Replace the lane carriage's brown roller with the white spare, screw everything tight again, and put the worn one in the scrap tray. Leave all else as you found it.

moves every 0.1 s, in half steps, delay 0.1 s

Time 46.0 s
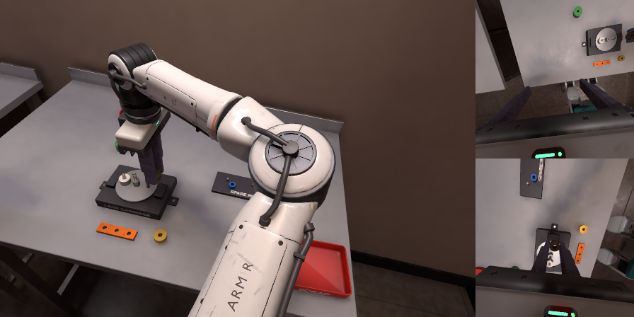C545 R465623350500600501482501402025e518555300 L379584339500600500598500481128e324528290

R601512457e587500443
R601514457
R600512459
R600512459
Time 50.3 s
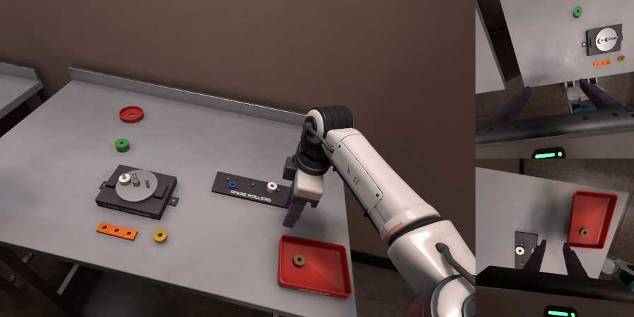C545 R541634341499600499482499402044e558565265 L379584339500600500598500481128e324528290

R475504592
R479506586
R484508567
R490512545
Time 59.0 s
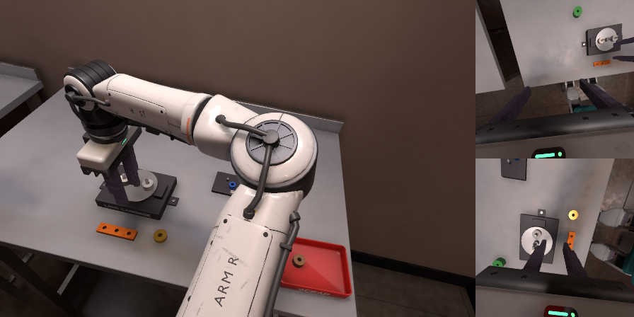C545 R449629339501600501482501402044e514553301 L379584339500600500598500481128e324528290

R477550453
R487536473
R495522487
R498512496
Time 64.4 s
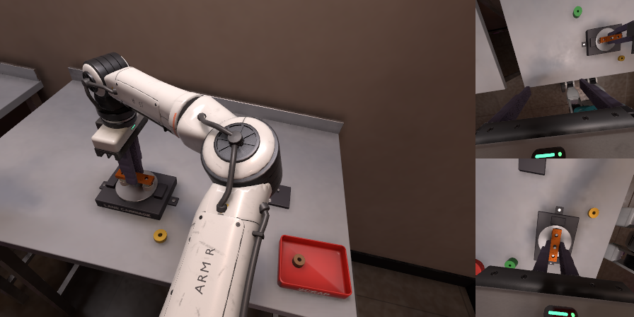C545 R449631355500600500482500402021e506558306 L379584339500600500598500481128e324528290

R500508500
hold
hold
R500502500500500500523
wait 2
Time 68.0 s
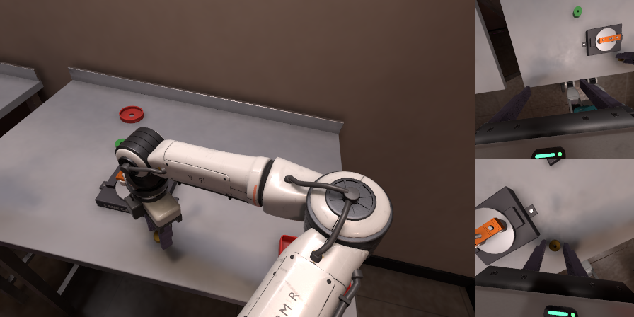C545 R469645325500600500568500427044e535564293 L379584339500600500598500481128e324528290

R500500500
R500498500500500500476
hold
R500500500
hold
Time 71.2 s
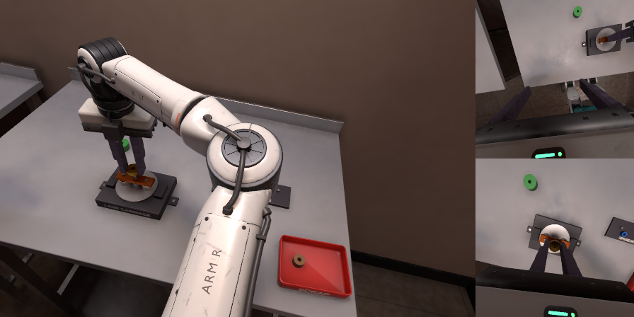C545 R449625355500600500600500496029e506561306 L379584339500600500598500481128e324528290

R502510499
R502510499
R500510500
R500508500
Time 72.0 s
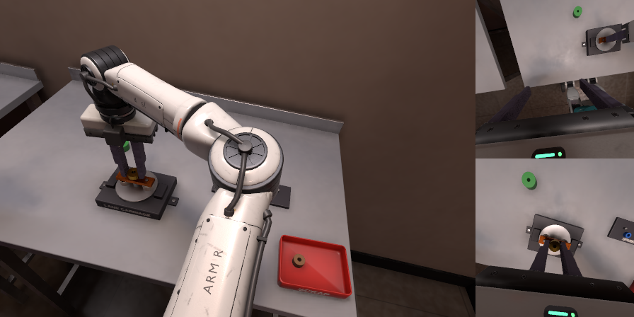C545 R449628355500600500600500496029e507562307 L379584339500600500598500481128e324528290

R500502500500522500500
R500502500500578500500e498488496
R500502500500604500500
R500502500500610500500
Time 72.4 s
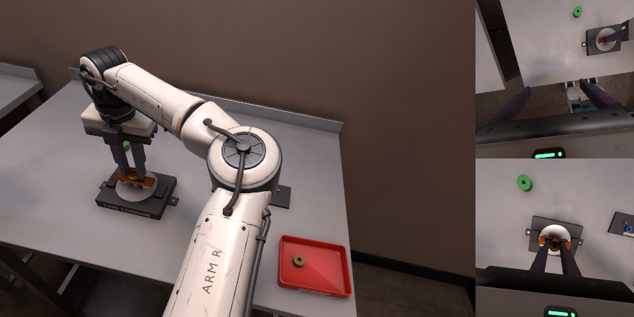C545 R449628355500600500598500478028e506561306 L379584339500600500598500481128e324528290

R500502500500610500500
R500502500500610500500
R500502500500610500500
R502502499500610500500e497484497
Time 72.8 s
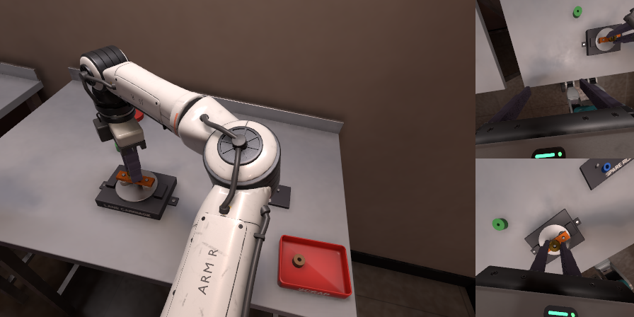C545 R449628355500600500549500413028e506559306 L379584339500600500598500481128e324528290

R502502499500610500500
R502502499500610500500
R500502500500610500500
R500502500499610498500e489478494
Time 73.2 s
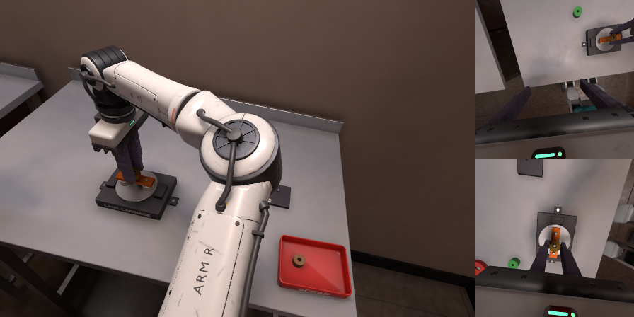C545 R449628355500600500469500405028e505556305 L379584339500600500598500481128e324528290

R499502498499610498500
R499502498500610500500
R499502498500610500500
R499502498499610498500
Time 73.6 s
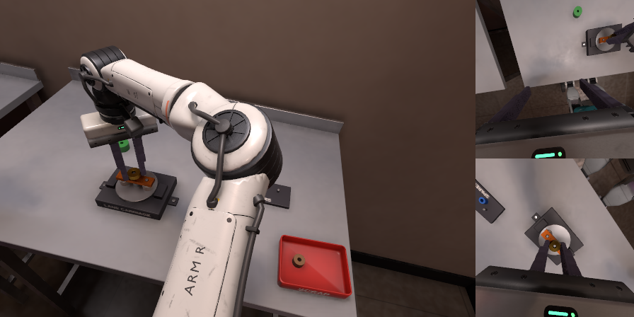C545 R449628355500600500408500460028e504552304 L379584339500600500598500481128e324528290

R499502498500610500500
R499502498500608500500
R499502498499608498500e482478492
R499502498500610500500
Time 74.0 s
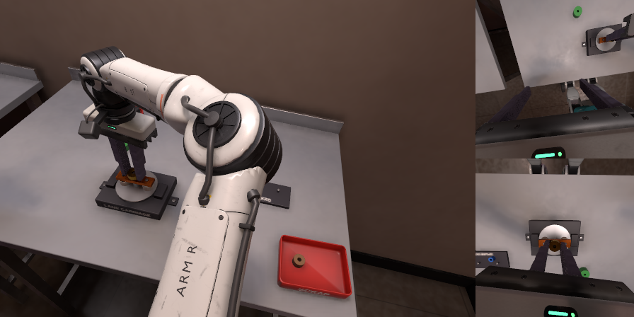C545 R449628355500600500409500541028e502548303 L379584339500600500598500481128e324528290

R499502498500610500500
R499502498500610500500
R498500501500610500500
R498502501498604501511
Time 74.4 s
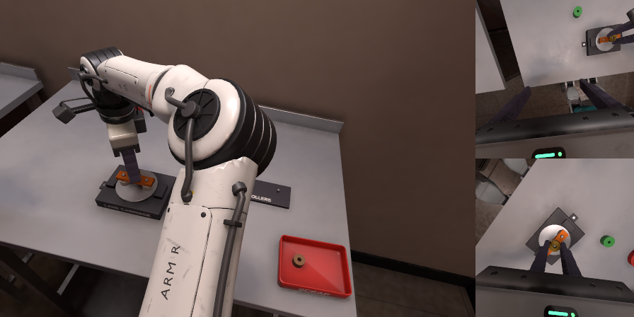C545 R449628355500600501469499595028e499543301 L379584339500600500598500481128e324528290

R500502500500572500500
R500500500500536500500
hold
R500500500500502500500
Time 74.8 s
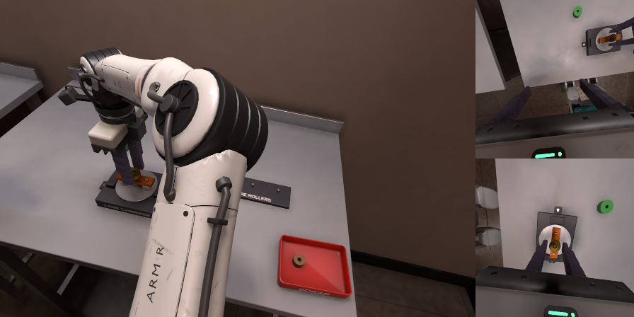C545 R449628355500600500523500597039e496541299 L379584339500600500598500481128e324528290

R500500500
hold
hold
hold
R500500500500454500500
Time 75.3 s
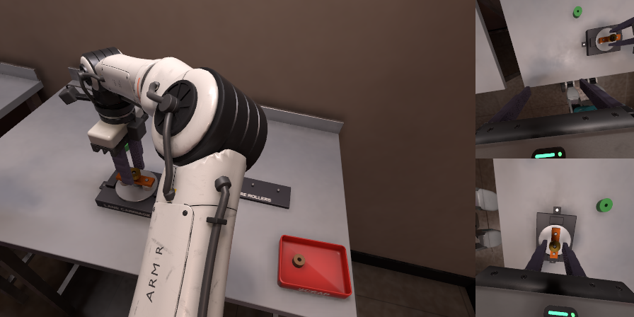C545 R449628355500600500524500597039e496541299 L379584339500600500598500481128e324528290

R500500500500408500500
R500500500500392500500e514516507
R500500500500390500500
R500500500500390500500
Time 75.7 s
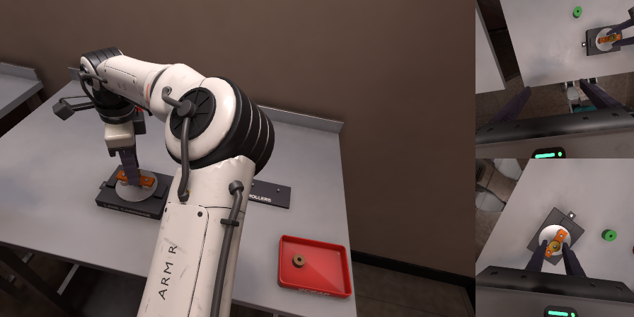C545 R449628355500600500460500592039e498543301 L379584339500600500598500481128e324528290

R501500502500390500500
R500500500500390500500
R500500500500390500500
R500500500500390500500
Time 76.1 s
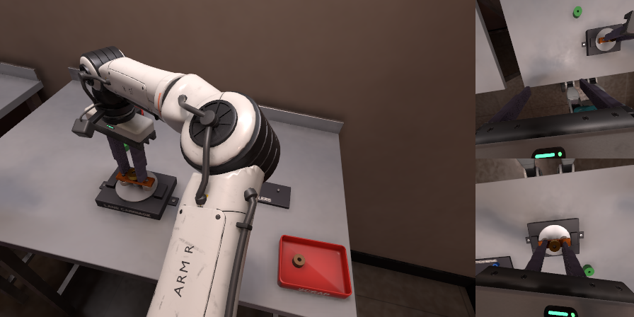C545 R449628355500600500405500532039e502548303 L379584339500600500598500481128e324528290

R500500500500390500500
R500500500500390500500e508512503
R500500500500390500500
R500500500500392500500
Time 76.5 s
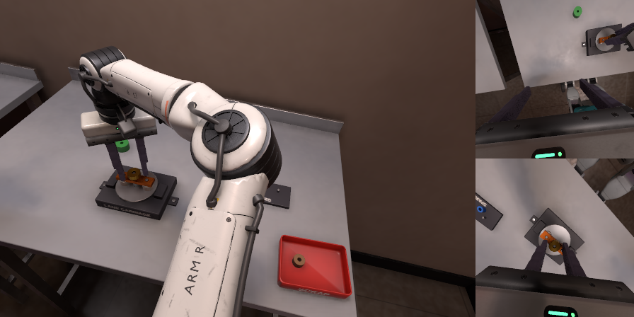C545 R449628355500600500413500451039e504552304 L379584339500600500598500481128e324528290

R502502499500392500500
R500500500500390500500
R500500500500390500500
R500500500500390500500
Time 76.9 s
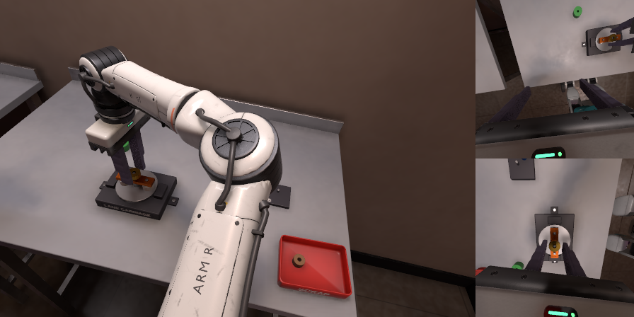C545 R449628355500600500477500403039e505556305 L379584339500600500598500481128e324528290

R500500500500390500500e500510504
R500500500500390500500
R500500500500390500500
R500500500499390498500
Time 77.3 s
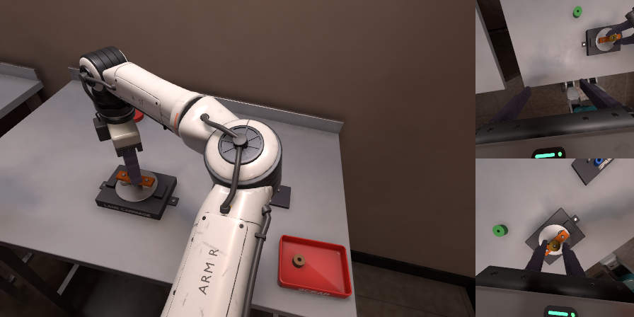C545 R449628355500600501557501418039e506559306 L379584339500600500598500481128e324528290

R500502500499392498500
R498500501500390500500
R500500500500390500500
R502500499500390500500e501504502
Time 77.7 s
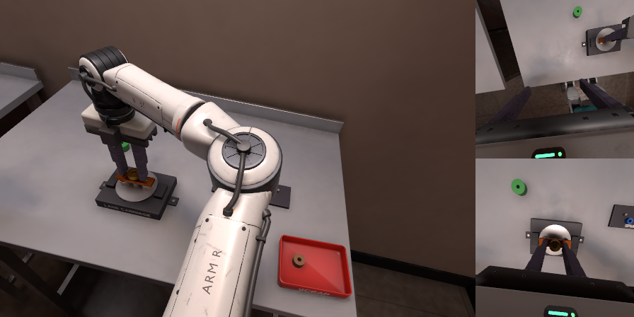C545 R449628355500600500599500487039e507562307 L379584339500600500598500481128e324528290

R500500500500396500481
R500500500500430500500
hold
R500500500499532498500
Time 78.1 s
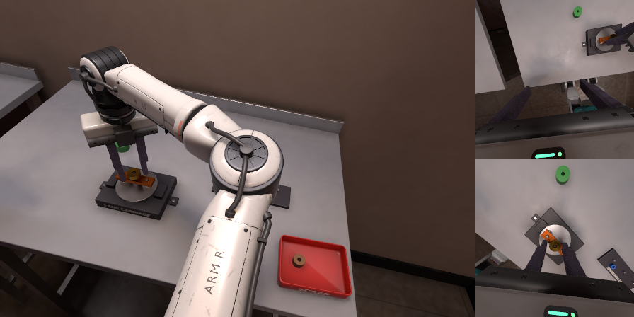C545 R449628355500600500588500547039e507564307 L379584339500600500598500481128e324528290

R500500500499584498500
R500500500500606500500
R500500500500610500500
R500500500500610500500
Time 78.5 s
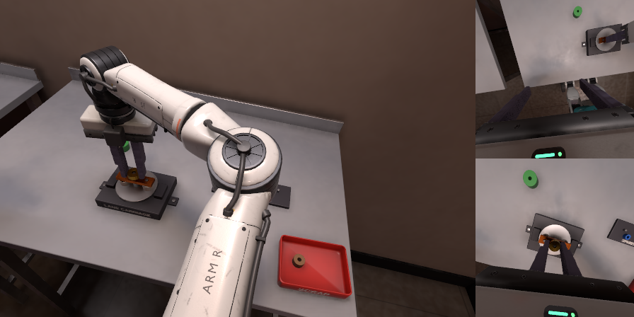C545 R449628355500600500599500489029e507563307 L379584339500600500598500481128e324528290

R500500500500610500500e497484497
R500500500500610500500
R500500500502610499500
R500500500502610499500
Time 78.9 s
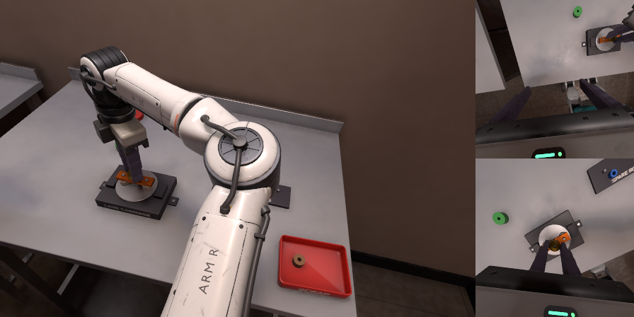C545 R449628355500600500558500419029e506560306 L379584339500600500598500481128e324528290

R500500500500610500500
R500500500500610500500e496482495
R500500500500610500500
R500500500500610500500
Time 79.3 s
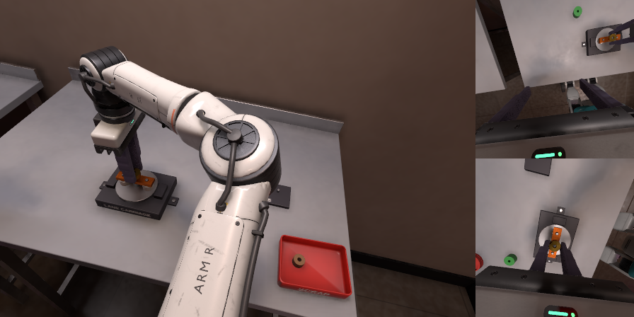C545 R449628355500600500479500402029e505557305 L379584339500600500598500481128e324528290

R500500500500610500500
R500500500500610500500
R500500500500610500500e493478492
R500500500500610500500
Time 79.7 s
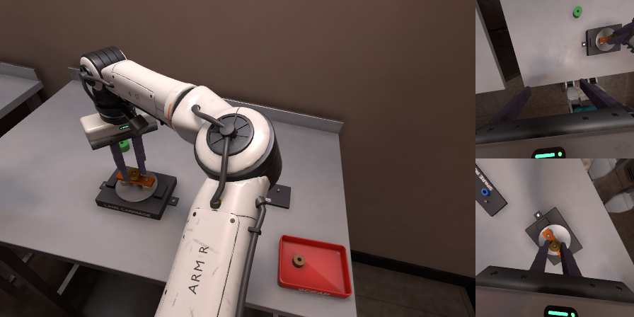C545 R449628355500600500413500450029e504554305 L379584339500600500598500481128e324528290

R500500500500610500500
R500500500500610500500
R499500498500610500500
R499500498500610500500
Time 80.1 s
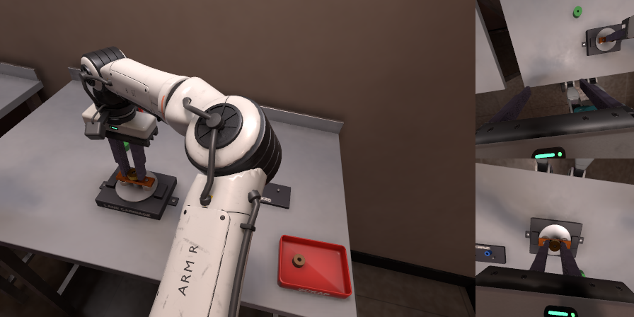C545 R449628355500600500405500531029e502550303 L379584339500600500598500481128e324528290

R499500498500608500500e484476492
R499500498500608500500
R500500500500610500500
R500500500500610500500
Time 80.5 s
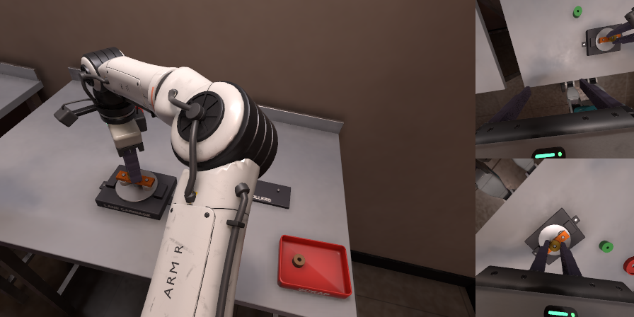C545 R449628355500600500459500591029e500545301 L379584339500600500598500481128e324528290

R500500500500604500510
R500500500500572500500
R500500500500536500500
hold
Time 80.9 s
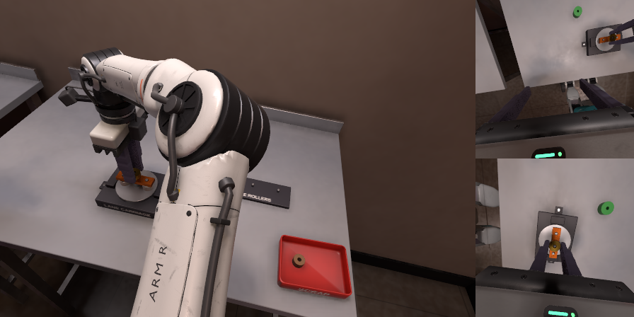C545 R449628355500600500521500598029e497541300 L379584339500600500598500481128e324528290

R500500500500502500500
R500500500
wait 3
R500500500499454498500
R500500500499408498500
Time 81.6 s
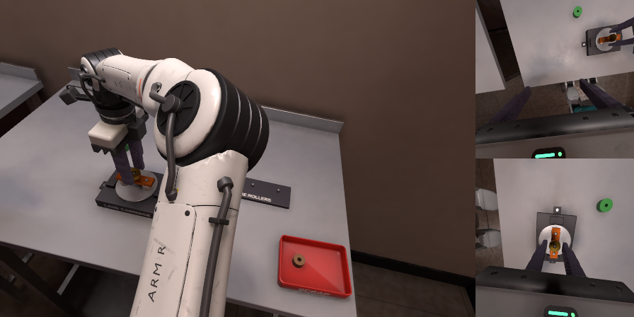C545 R449628355500600500524500597039e496541300 L379584339500600500598500481128e324528290

R500500500500392500500
R500500500500390500500
R500500500500390500500
R500500500500390500500e511516506
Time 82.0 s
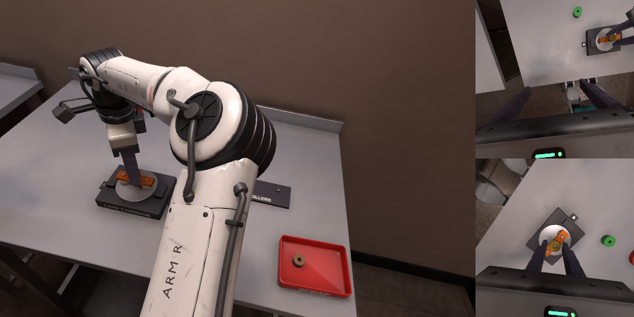C545 R449628355500600500451500587039e500545302 L379584339500600500598500481128e324528290

R500500500500390500500
R500500500500392500500
R500500500500392500500
R500502500498390501500
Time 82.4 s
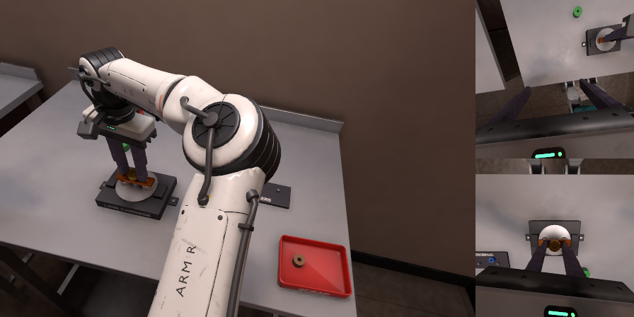C545 R449628355500600500402500522039e502549303 L379584339500600500598500481128e324528290

R500502500500390500500
R501500502500390500500
R500500500500390500500e502512506
R500500500500390500500
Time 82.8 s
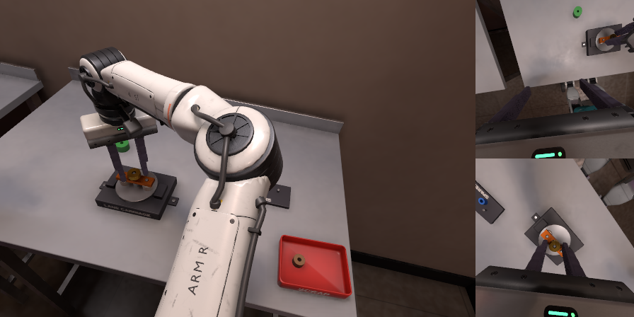C545 R449628355500600500418500442039e504554305 L379584339500600500598500481128e324528290

R500500500500390500500
R500500500500390500500
R500500500500390500500
R500500500500390500500
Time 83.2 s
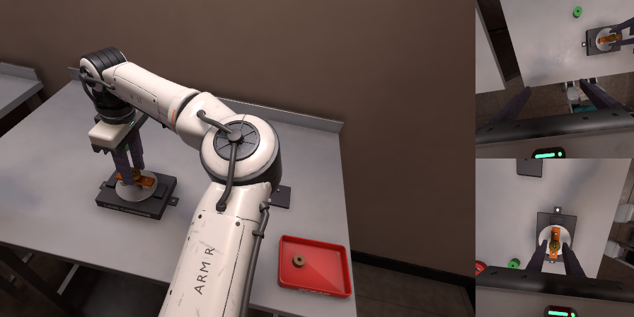C545 R449628355500600500488500401039e506557305 L379584339500600500598500481128e324528290

R500500500500392500500
R500500500500392500500e501506502
R500502500499390498500
R500500500499390498500
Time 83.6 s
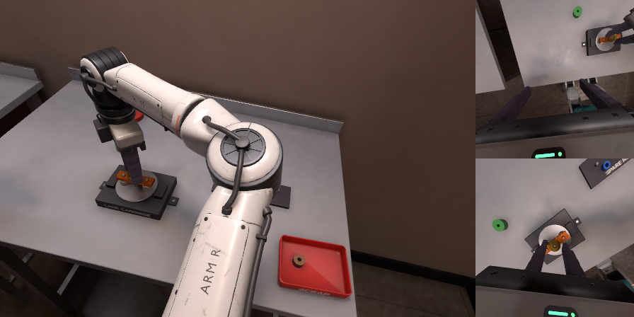C545 R449628355500600500565501424039e507560306 L379584339500600500598500481128e324528290

R500500500500390500500
R500500500500390500500
R500500500500390500500
R500500500500396500481
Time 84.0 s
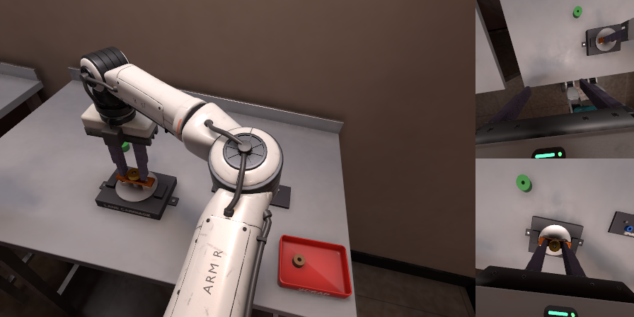C545 R449628355500600500600500497039e507563307 L379584339500600500598500481128e324528290

R500500500500430500500
R499500498499472498500
R500500500499532498500
R500500500500584500500e500484496
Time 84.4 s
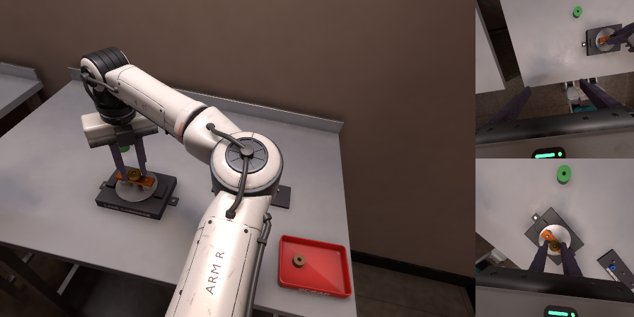C545 R449628355500600500588500548029e507565307 L379584339500600500598500481128e324528290

R500500500502606499500
R500500500500610500500
R500500500500610500500
R500500500500610500500
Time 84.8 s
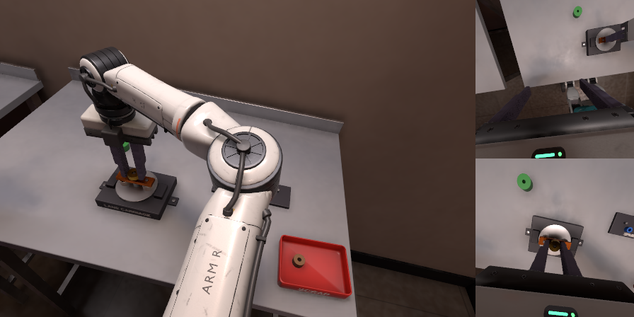C545 R449628355500600500598500478029e507562306 L379584339500600500598500481128e324528290

R500500500500610500500
R500500500500610500500
R500500500500610500500
R500500500500610500500e494482496
